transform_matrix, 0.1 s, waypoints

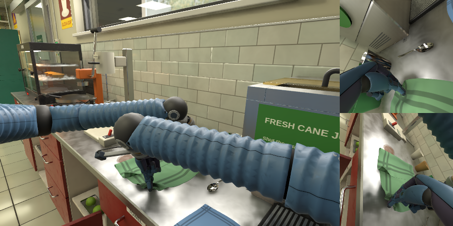R 553 246 915, 8 -16 -98, 76 64 -4, 0, tips 16 37 143, 15 47 140, 6 38 72, -9 35 59. L 762 228 915, 8 16 -98, -72 69 6, 0, tips 15 -36 144, 15 -50 141, 6 -37 74, -9 -35 58. Camera 224 -176 1301, 67 69 -27, 72 -70 1
right matrix: -0.640 0.764 0.080 0.553 0.748 0.643 -0.163 0.246 -0.176 -0.044 -0.983 0.915; gripper: 0.000; thumb: 0.016 0.037 0.143; index: 0.015 0.047 0.140; middle: 0.006 0.038 0.072; ring: -0.009 0.035 0.059
left matrix: -0.688 -0.722 0.080 0.762 -0.705 0.690 0.164 0.228 -0.173 0.056 -0.983 0.915; gripper: 0.000; thumb: 0.015 -0.036 0.144; index: 0.015 -0.050 0.141; middle: 0.006 -0.037 0.074; ring: -0.009 -0.035 0.058

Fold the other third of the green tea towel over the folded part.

right matrix: -0.694 0.712 0.109 0.555 0.695 0.702 -0.155 0.246 -0.187 -0.032 -0.982 0.921; thumb: 0.019 0.077 0.133; index: 0.021 0.015 0.120; middle: 0.006 0.038 0.068
left matrix: -0.742 -0.665 0.083 0.760 -0.650 0.744 0.156 0.229 -0.165 0.061 -0.984 0.919; thumb: 0.019 -0.075 0.134; index: 0.021 -0.017 0.121; middle: 0.007 -0.037 0.070
